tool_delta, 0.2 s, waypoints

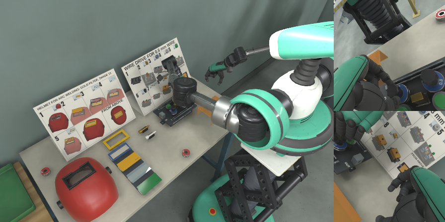R 257 880 1043, 0 100 0, -90 0 43, 32, tips 15 14 124, 15 79 125, 6 44 74, -10 40 66, -21 39 59. L 87 927 944, 1 100 0, -79 1 61, 11, tips 17 -29 124, 16 -65 126, 7 -45 63, -10 -43 56, -22 -42 51. Base. Camera 1032, 0 73 68, 100 0 0

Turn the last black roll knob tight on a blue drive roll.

R500500500500500500501t500499500i500500500m500499499r500500500l501500499 L500499500500501498489t498489497i502513496m500501500r500500500l500500500 B500500500
